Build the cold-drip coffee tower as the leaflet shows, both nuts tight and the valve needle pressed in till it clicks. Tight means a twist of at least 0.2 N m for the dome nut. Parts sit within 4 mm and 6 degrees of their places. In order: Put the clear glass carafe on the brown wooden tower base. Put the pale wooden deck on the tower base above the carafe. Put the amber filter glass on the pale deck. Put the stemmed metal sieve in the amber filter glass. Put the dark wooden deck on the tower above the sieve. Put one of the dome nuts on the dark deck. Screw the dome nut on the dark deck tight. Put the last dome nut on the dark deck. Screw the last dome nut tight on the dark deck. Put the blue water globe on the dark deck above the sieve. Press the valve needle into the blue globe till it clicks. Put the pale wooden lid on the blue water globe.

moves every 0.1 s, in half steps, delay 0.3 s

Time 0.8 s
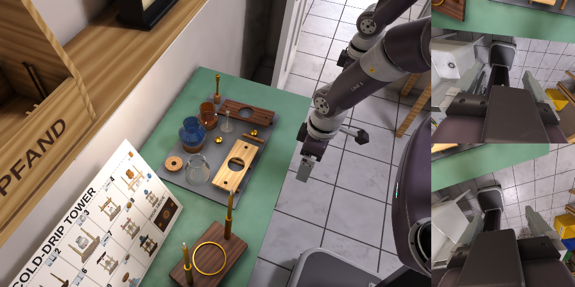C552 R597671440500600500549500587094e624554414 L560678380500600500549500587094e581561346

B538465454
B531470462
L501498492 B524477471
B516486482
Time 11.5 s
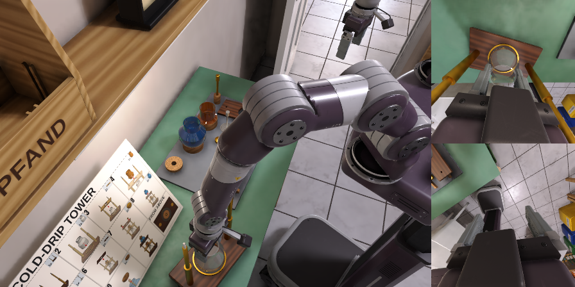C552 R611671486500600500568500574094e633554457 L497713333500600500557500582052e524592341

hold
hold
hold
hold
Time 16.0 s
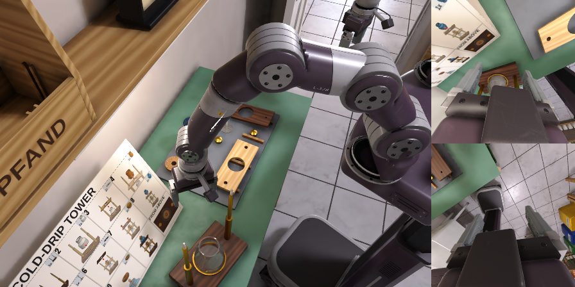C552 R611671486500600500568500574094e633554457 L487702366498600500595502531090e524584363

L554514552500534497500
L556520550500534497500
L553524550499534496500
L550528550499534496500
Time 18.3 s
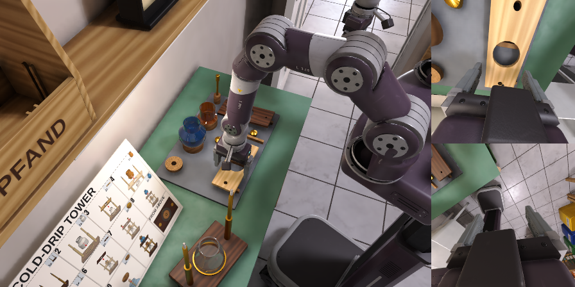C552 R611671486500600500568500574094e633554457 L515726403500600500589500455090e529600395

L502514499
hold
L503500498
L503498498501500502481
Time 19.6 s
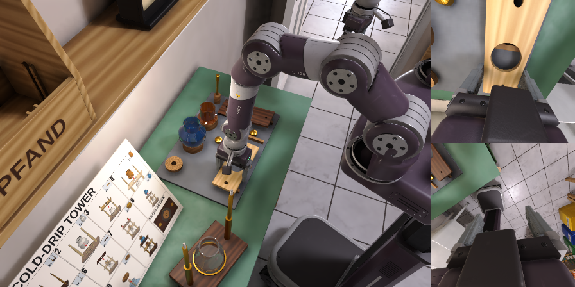C552 R611671486500600500568500574094e633554457 L516730403500600500589500454079e528605396

L474420452498502494500
L470418442499504496500
L469420435500506500500
L469422432501506504500
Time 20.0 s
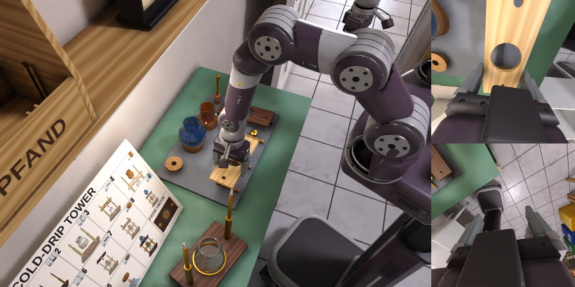C552 R611671486500600500568500574094e633554457 L512715398502600500589498454079e529593390

L471424428500506503500
L469424425500506503500
L465424431498506501500
L465422436497508500500
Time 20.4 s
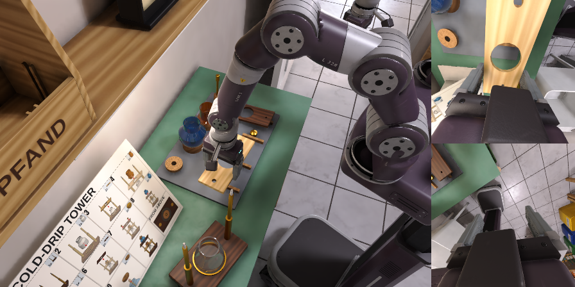C552 R611671486500600500568500574094e633554457 L505698383501600501586500450079e532578377

L468422434497508500500
L472424430500506500500
L476430422500506500500
L481438413500506500500
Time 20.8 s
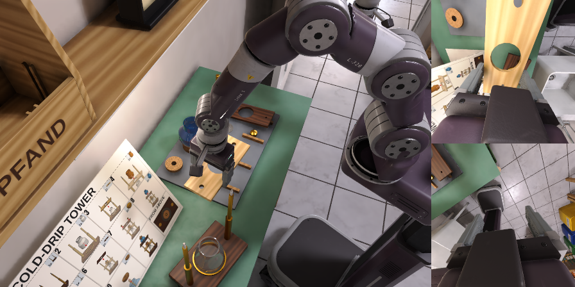C552 R611671486500600500568500574094e633554457 L498681369500600500584500445079e537568366

L486448406497506500500
L491458402497506500500
L496470408
L499478419500504500500
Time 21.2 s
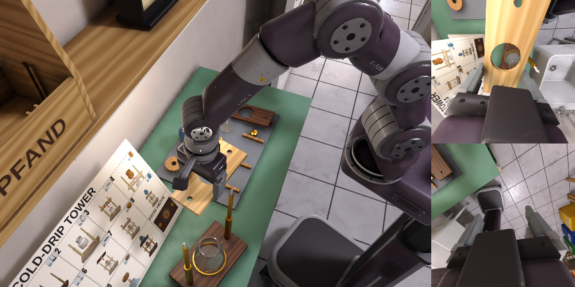C552 R611671486500600500568500574094e633554457 L493667351500600501581501441079e543562356

L500488433
L502496448
L502504468497502500500
L503506485
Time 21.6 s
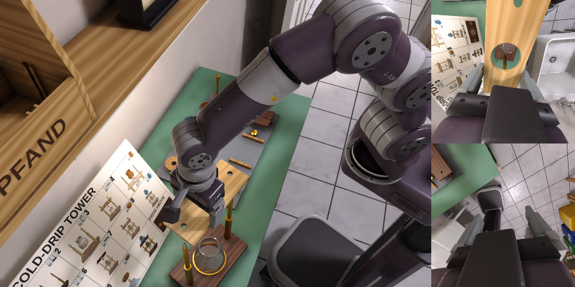C552 R611671486500600500568500574094e633554457 L492661332500600501579501438079e544561348

L503506495
L503506498
L503502500
hold
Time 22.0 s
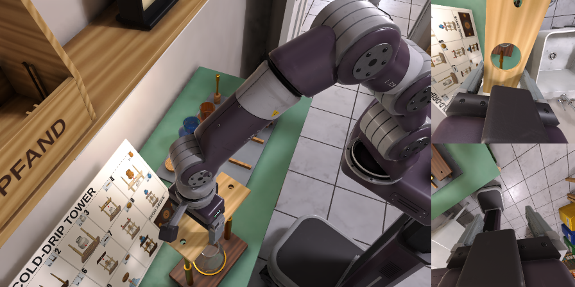C552 R611671486500600500568500574094e633554457 L492663326500600500578500437079e543562344

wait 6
L504498502501502502500
L505500503
L505512503
L505522503
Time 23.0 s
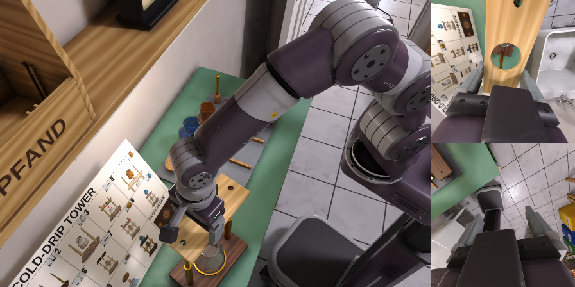C552 R611671486500600500568500574094e633554457 L492663326500600500578500437079e543563344

L504522502
L503516500
L503510500
L503508500
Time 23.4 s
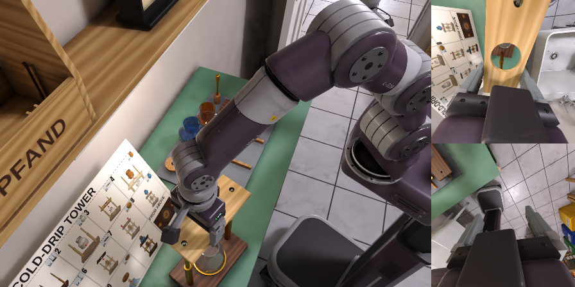C552 R611671486500600500568500574094e633554457 L492666326500600500578500437079e542564344

L503504500
L503500500
hold
hold
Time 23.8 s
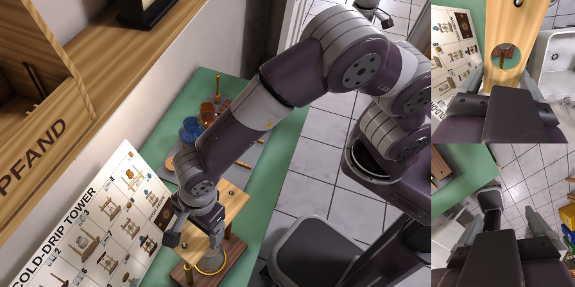C552 R611671486500600500568500574094e633554457 L492670326500600500578500437079e541565343

L503516500
L503538500
L501554502
L500560500
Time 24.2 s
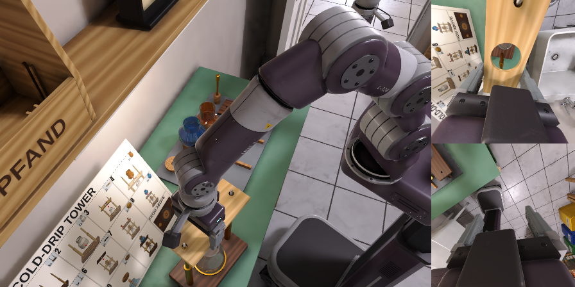C552 R611671486500600500568500574094e633554457 L492671326500600500577500437079e541565343

L502560499
L503558500
L504554502
L503546500
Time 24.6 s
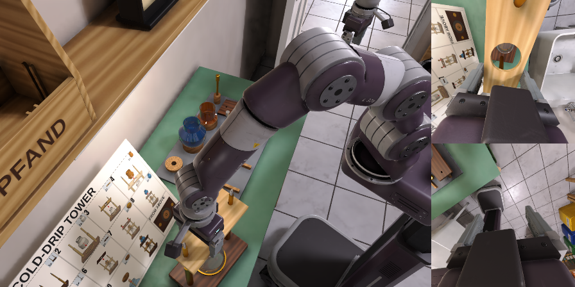C552 R611671486500600500568500574094e633554457 L492684326500600500577500437079e535572341

L503534500500500500500
L504522502
L504514502
L503508500
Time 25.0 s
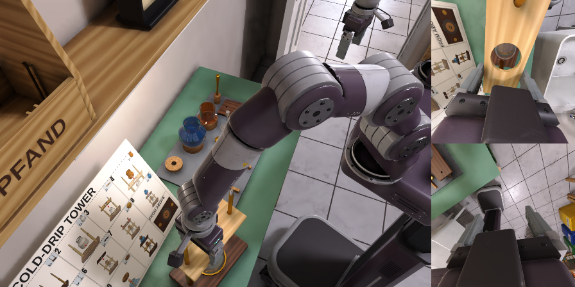C552 R611671486500600500568500574094e633554457 L492694326500600500577500437079e530580339

hold
hold
hold
L504498502500500500514
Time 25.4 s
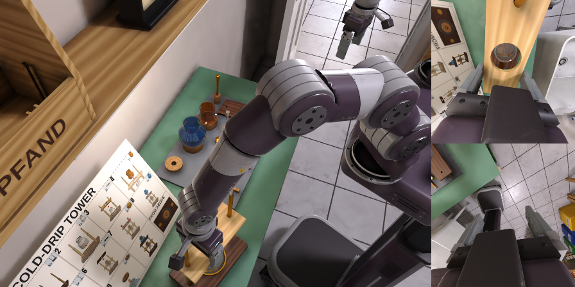C552 R611671486500600500568500574094e633554457 L492699327500600500577500437079e528583339

L504498502500500500512
hold
hold
L503488500
L502470503
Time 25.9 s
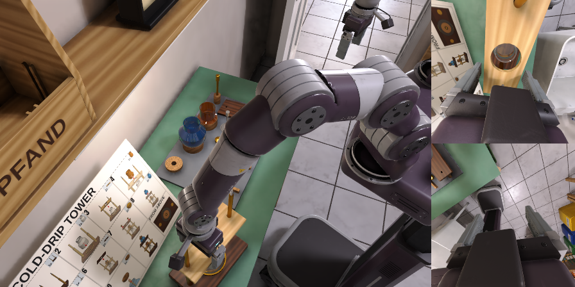C552 R611671486500600500568500574094e633554457 L492699327500600500577500437091e528583339

L498462520500494500500
L493466546498488501500
L490478572500484503484
L488488594501478502500
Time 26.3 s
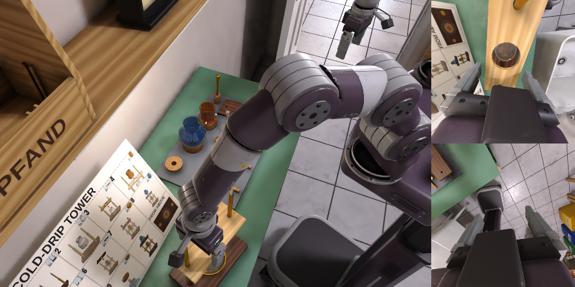C552 R611671486500600500568500574094e633554457 L492696327500600500577500437091e529581339

L487492602501474502500
L485494604501474502500
L487498602502474503500
L491502604502472503500
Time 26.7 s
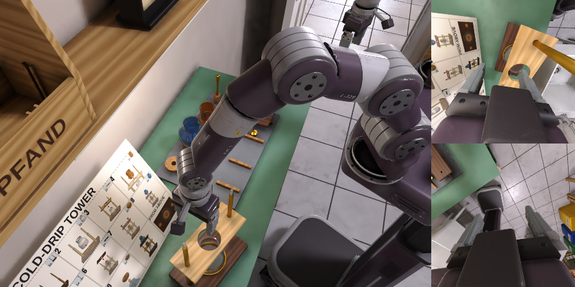C552 R611671486500600500568500574094e633554457 L489691345499600499586501449075e530577349

L500506602502472503500
L510506602505472503500
L517504604505470503500
L519502607505470503500
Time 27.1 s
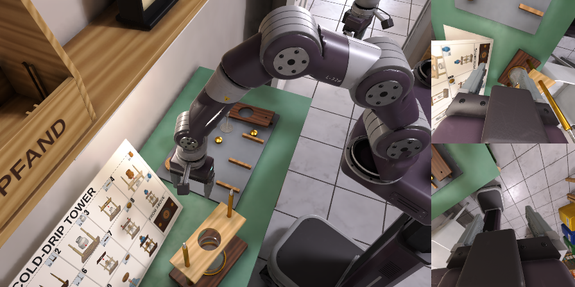C552 R611671486500600500568500574094e633554457 L486691367497600499595502468075e529577363

L518500609507470502500
L516500607506470501500
L515500606506470501500
L512498605507470502500
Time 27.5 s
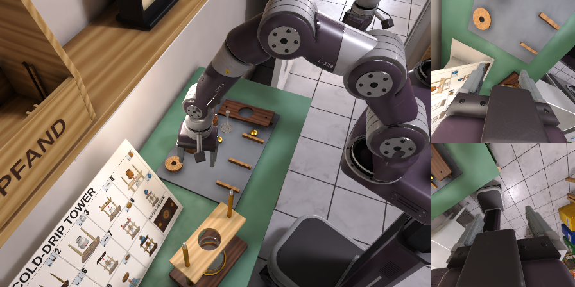C552 R611671486500600500568500574094e633554457 L489692391494600501599506491075e530578377

L512498605508472501500
L512504605507472499500
L512508608507472499500
L511512607507472499500
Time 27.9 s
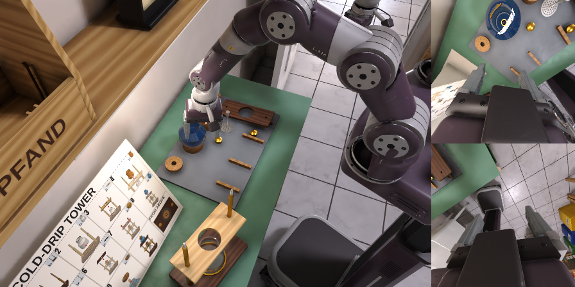C552 R611671486500600500568500574094e633554457 L491692411493600502599507511075e533580390

L510518602507472499500
L509526598509474498500
L510534589509478498500
L510540577509480498500
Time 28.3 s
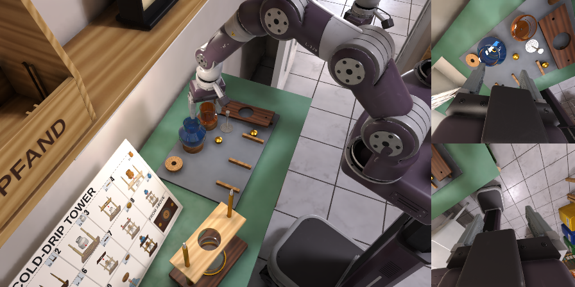C552 R611671486500600500568500574094e633554457 L494695438493600505593505535075e536587402

L508542555506484498500
L502542532504488499500
L498536514504494499500
L498526504
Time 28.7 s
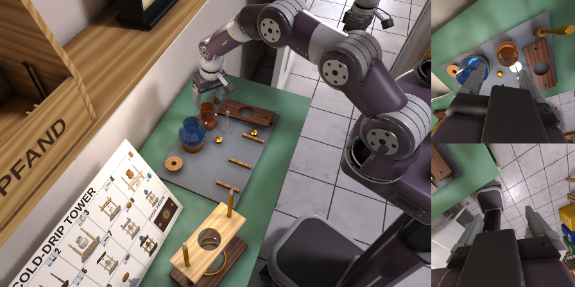C552 R611671486500600500568500574094e633554457 L495703457493599508586502551075e537599413

L500516500
L502510499
L502504499
hold
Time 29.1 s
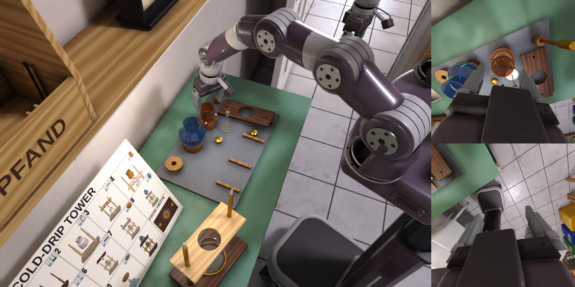C552 R611671486500600500568500574094e633554457 L495709460494599509584500554075e536608415

hold
L500498497
hold
L499498496
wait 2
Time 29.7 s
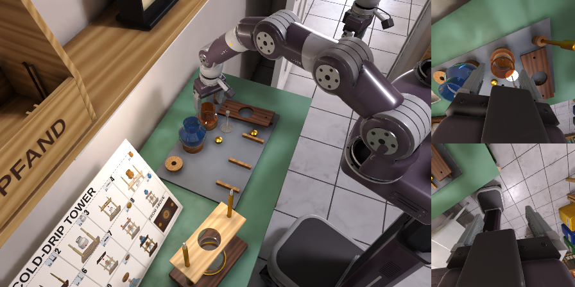C552 R611671486500600500568500574094e633554457 L495711460494599510584500554075e536609416

hold
L500516500501500502500
L498534501
L498538501
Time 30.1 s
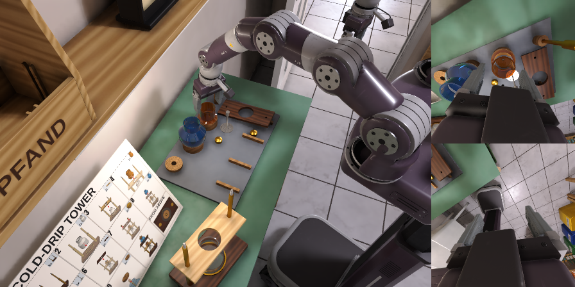C552 R611671486500600500568500574094e633554457 L495711460494599510584500554075e536609415

L500530500
L500520500
L501512502
hold
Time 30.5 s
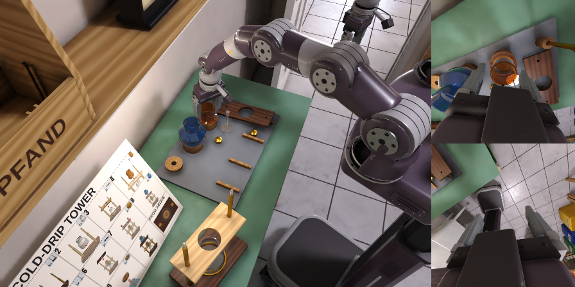C552 R611671486500600500568500574094e633554457 L494718460494599510584500554075e535615416

hold
hold
L502498499500500500472
hold
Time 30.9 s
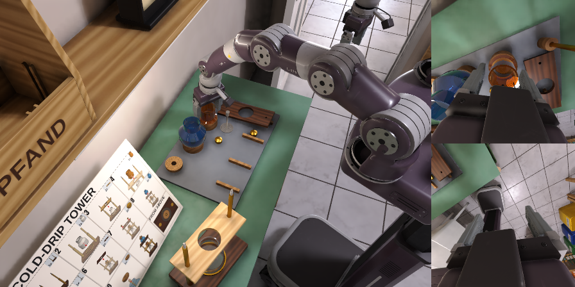C552 R611671486500600500568500574094e633554457 L494721461493599510584500554075e535618416

hold
L500498497
hold
L500498497500498500491
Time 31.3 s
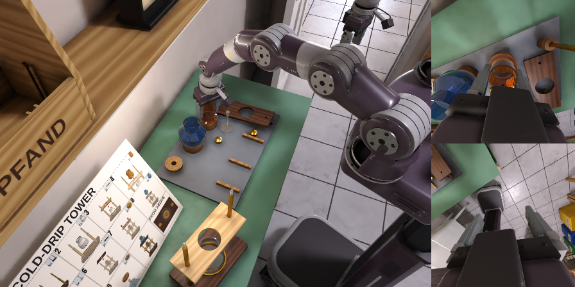C552 R611671486500600500568500574094e633554457 L495721461494599510584500554055e535618416

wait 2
L503472498
L503446498
L508436494500498500500
L512434486500494500500
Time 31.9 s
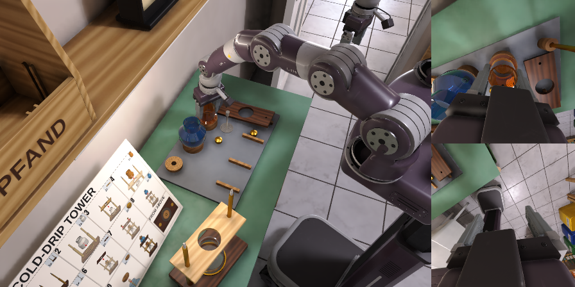C552 R611671486500600500568500574094e633554457 L494721461493599510584500555055e535618416

L521434465500486500500
L529438441500480500500
L532444421500476500500
L530448409500472500500
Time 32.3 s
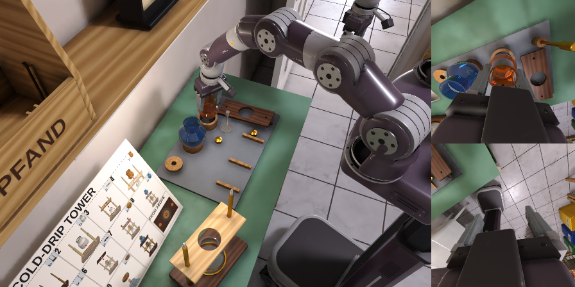C552 R611671486500600500568500574094e633554457 L495710460493599510583500556055e537606415

L523454400500472500500
L515460396499472498500
L508466394499470496500
L501472392499468496500
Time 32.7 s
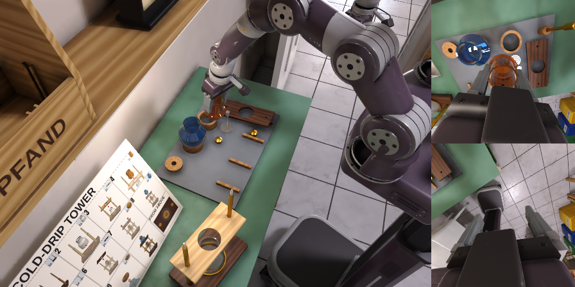C552 R611671486500600500568500574094e633554457 L502696444489599510571500570055e541586406

L496476388498468497500
L491478389496468498500
L488480392499468498500
L485478392499466498500
